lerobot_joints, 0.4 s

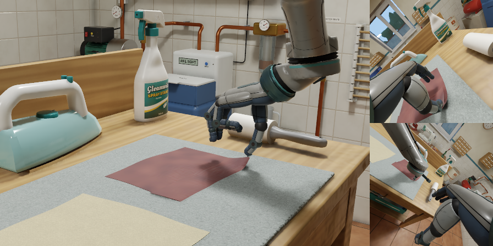R joints 144 40 64 125 82 64 -142, 432 0 1119, 0 0 -100, 88 48 0, 93, tips 15 -10 122, 21 103 119, 4 105 123, -13 105 119, -28 101 98. L joints 121 37 38 101 35 72 -90, 635 247 931, 16 12 -98, -82 -53 -20, 55, tips 15 -12 122, 24 -82 123, 6 -82 123, -9 -31 78, -19 -32 70. Torso joints 817. Camera -117 665 1197, 89 -38 -26, -39 -92 2
{"right_j1.pos": 144.1, "right_j2.pos": 40.0, "right_j3.pos": 63.8, "right_j4.pos": 125.2, "right_j5.pos": 82.1, "right_j6.pos": 63.7, "right_j7.pos": -141.8, "right_grip.pos": 100, "right_thumb_x.pos": 14.8, "right_thumb_y.pos": -9.7, "right_thumb_z.pos": 122.0, "right_index_x.pos": 21.3, "right_index_y.pos": 103.4, "right_index_z.pos": 119.1, "right_middle_x.pos": 3.9, "right_middle_y.pos": 105.1, "right_middle_z.pos": 122.9, "right_ring_x.pos": -12.6, "right_ring_y.pos": 105.4, "right_ring_z.pos": 119.5, "right_little_x.pos": -28.4, "right_little_y.pos": 101.5, "right_little_z.pos": 98.4, "left_j1.pos": 121.0, "left_j2.pos": 37.3, "left_j3.pos": 38.3, "left_j4.pos": 100.8, "left_j5.pos": 35.1, "left_j6.pos": 71.9, "left_j7.pos": -90.5, "left_grip.pos": 59, "left_thumb_x.pos": 15.0, "left_thumb_y.pos": -12.0, "left_thumb_z.pos": 122.1, "left_index_x.pos": 23.8, "left_index_y.pos": -81.9, "left_index_z.pos": 122.6, "left_middle_x.pos": 6.2, "left_middle_y.pos": -82.3, "left_middle_z.pos": 122.7, "left_ring_x.pos": -9.0, "left_ring_y.pos": -31.2, "left_ring_z.pos": 78.0, "left_little_x.pos": -18.9, "left_little_y.pos": -32.3, "left_little_z.pos": 70.5, "t1.pos": 817.0}

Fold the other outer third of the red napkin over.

{"right_j1.pos": 144.2, "right_j2.pos": 40.1, "right_j3.pos": 63.8, "right_j4.pos": 125.2, "right_j5.pos": 82.1, "right_j6.pos": 63.8, "right_j7.pos": -141.9, "right_grip.pos": 100, "right_thumb_x.pos": 14.8, "right_thumb_y.pos": -9.7, "right_thumb_z.pos": 122.0, "right_index_x.pos": 21.3, "right_index_y.pos": 103.4, "right_index_z.pos": 119.1, "right_middle_x.pos": 3.9, "right_middle_y.pos": 105.1, "right_middle_z.pos": 122.9, "right_ring_x.pos": -12.6, "right_ring_y.pos": 105.4, "right_ring_z.pos": 119.5, "right_little_x.pos": -28.4, "right_little_y.pos": 101.5, "right_little_z.pos": 98.4, "left_j1.pos": 118.1, "left_j2.pos": 37.3, "left_j3.pos": 39.1, "left_j4.pos": 100.2, "left_j5.pos": 32.6, "left_j6.pos": 72.1, "left_j7.pos": -89.0, "left_grip.pos": 59, "left_thumb_x.pos": 15.5, "left_thumb_y.pos": -11.6, "left_thumb_z.pos": 121.7, "left_index_x.pos": 23.7, "left_index_y.pos": -82.1, "left_index_z.pos": 122.6, "left_middle_x.pos": 6.2, "left_middle_y.pos": -82.2, "left_middle_z.pos": 122.7, "left_ring_x.pos": -9.0, "left_ring_y.pos": -31.0, "left_ring_z.pos": 77.3, "left_little_x.pos": -17.5, "left_little_y.pos": -32.0, "left_little_z.pos": 69.8, "t1.pos": 816.5}
